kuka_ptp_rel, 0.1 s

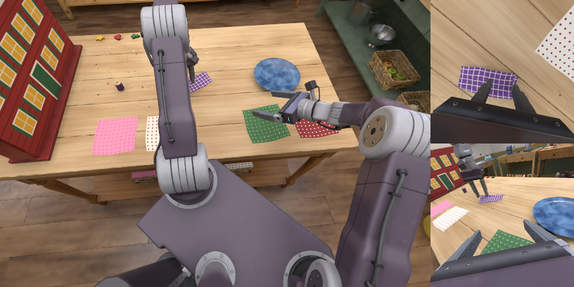R joints -22 54 88 86 51 45, 467 194 93, 3 85 -53, 100 -3 0, 110. L joints 47 51 77 0 52 24, 380 529 42, 1 1 -100, -95 32 -1, 52. Torso joints 607. Camera -10 43 698, 34 28 -90, 64 -77 0

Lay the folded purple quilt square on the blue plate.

; hold
